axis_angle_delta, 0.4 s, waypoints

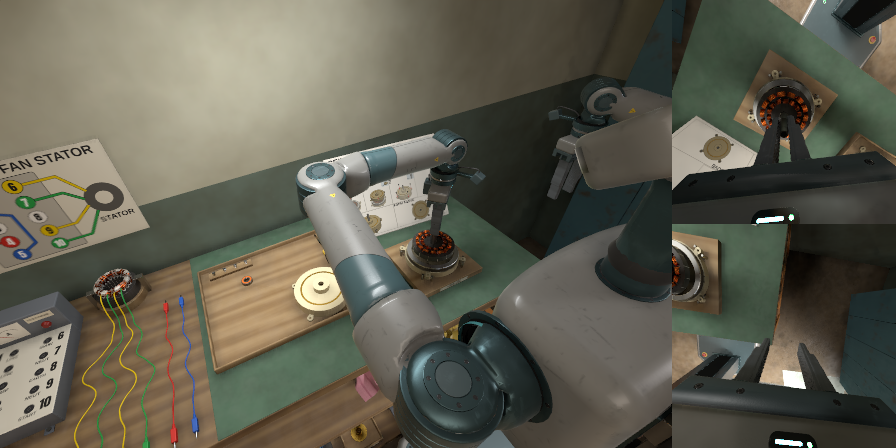R 398 -470 222, 0 0 -100, 0 -100 0, 52. L 513 -137 144, 0 0 -100, -64 77 0, 14. Base. Camera -31 391 775, 72 -29 -63, -43 -90 -8

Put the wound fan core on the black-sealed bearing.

right position: 0.0 0.0 0.0
left position: 0.0 0.0 -0.5; gripper: 0.0
base: 0.0 0.0 0.0
